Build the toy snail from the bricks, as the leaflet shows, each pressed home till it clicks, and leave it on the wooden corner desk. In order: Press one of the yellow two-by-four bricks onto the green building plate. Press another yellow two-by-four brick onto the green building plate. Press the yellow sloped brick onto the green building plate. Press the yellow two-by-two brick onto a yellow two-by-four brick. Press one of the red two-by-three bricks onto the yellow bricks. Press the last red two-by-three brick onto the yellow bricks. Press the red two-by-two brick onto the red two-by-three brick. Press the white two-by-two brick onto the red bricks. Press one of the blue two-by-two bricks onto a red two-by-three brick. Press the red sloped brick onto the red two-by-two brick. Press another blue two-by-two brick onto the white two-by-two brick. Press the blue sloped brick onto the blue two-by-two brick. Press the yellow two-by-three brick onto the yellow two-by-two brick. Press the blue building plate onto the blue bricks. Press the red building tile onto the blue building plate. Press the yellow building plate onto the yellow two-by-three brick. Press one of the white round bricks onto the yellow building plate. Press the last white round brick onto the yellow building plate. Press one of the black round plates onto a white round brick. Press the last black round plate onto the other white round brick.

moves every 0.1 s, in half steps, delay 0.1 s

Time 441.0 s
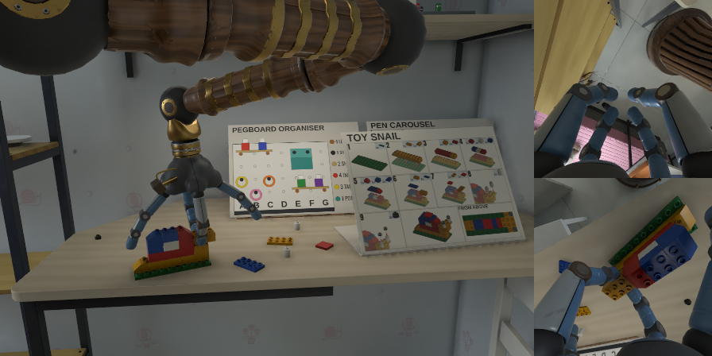C513 R460579446506600503460500592024t500478678i640500661m499522676r360500661e545484395 L299522435500600500599500483029t500525678i525500678m500475678r475500678e222476370

R503492496500500500500
R501492497
R498494496
R498500496
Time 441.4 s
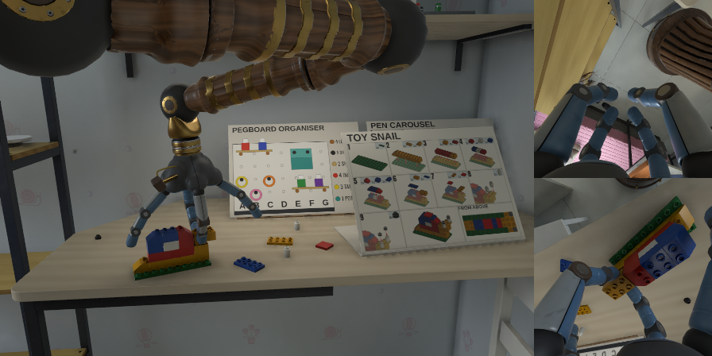C513 R460578446506600503460500592025t500477678i640500661m499522677r360500661e545483395 L299522435500600500599500483029t500525678i525500678m500475678r475500678e222476369

R501504497500498500500
R502506499
R501506497
hold
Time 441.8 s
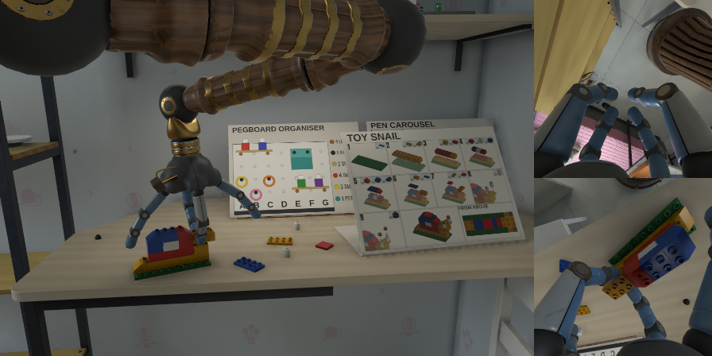C513 R460579446506600503459500591025t500477678i640500661m499522677r360500661e544484396 L299522435500600500599500483029t500525678i525500678m500475678r475500678e222476369

hold
R501508497
R502514499
R502516499e497506504
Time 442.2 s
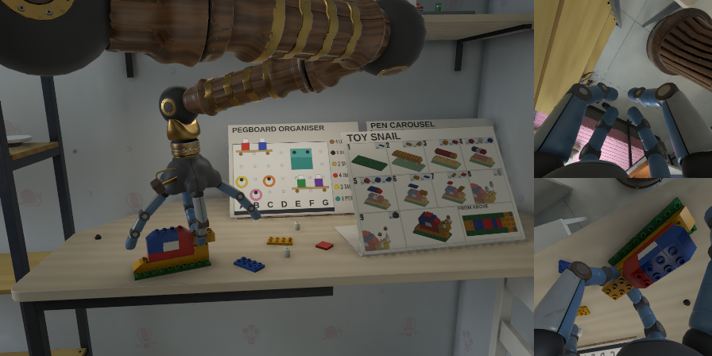C513 R460579446506600503459500591025t500477678i640500661m499522676r360500661e544484396 L299522435500600500599500483029t500525678i525500678m500475678r475500678e222476369

R502516499e497506504
R502516499e499506503
hold
hold
